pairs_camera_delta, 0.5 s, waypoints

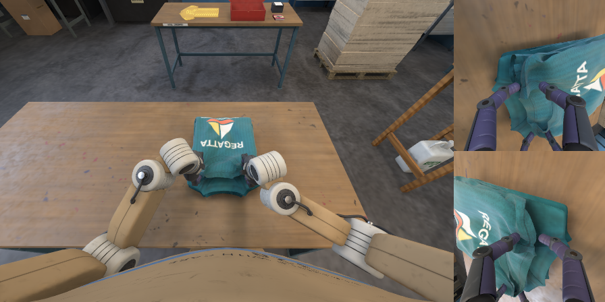R 69 75 627, -11 15 98, 21 97 -12, 31, tips 0 -24 146, 0 24 146. L -97 71 615, 5 24 97, 13 -96 23, 32, tips 0 24 146, 0 -24 147. Base. Head 0 54. Camera 645, 0 -59 -81

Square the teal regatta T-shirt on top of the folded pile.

R: position x=+0 y=+0 z=+1 rotation rx=+0.2 ry=-0.1 rz=+0.1 grip=-8 thumb thumb_x=+0 thumb_y=+4 thumb_z=+0 index index_x=+0 index_y=-4 index_z=+0 | L: position x=+0 y=+0 z=+1 rotation rx=+0.1 ry=+0.1 rz=+0.0 grip=-10 thumb thumb_x=+0 thumb_y=-5 thumb_z=+0 index index_x=+0 index_y=+5 index_z=+0 | head pan=-0.1 tilt=-0.1
